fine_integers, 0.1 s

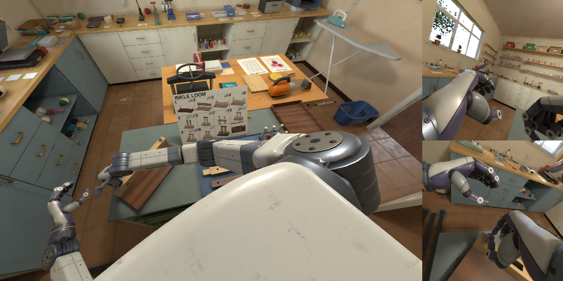R 531 187 955, -10 21 -97, 82 57 4, 7, tips 17 31 107, 18 61 108, 6 44 67, -10 42 60, -21 40 54. L 581 290 1006, 68 -67 -31, -70 -46 -55, 46, tips 15 -16 124, 20 -77 125, 4 -77 125, -13 -78 121, -28 -80 109. Base. Camera 107 -43 1610, 45 -34 -83, -61 -79 0
53072,18652,95459,-13647,-26075,-2105,677,1702,3092,10660,1838,6106,10806,646,4434,6736,-1005,4177,6001,-2116,4021,5443,58071,29005,100649,18916,-15818,17842,4606,1497,-1618,12431,2048,-7708,12547,377,-7739,12505,-1273,-7774,12123,-2754,-8019,10883,0,0,0

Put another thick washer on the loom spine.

53152,18591,95342,-13639,-26060,-2098,342,1631,3276,10536,1849,5653,10582,648,4435,6704,-1018,4158,5962,-2121,4027,5386,58070,29005,100649,18917,-15819,17842,4635,1493,-1627,12431,2047,-7709,12544,382,-7773,12525,-1280,-7737,12120,-2781,-7987,10958,5,10,-3
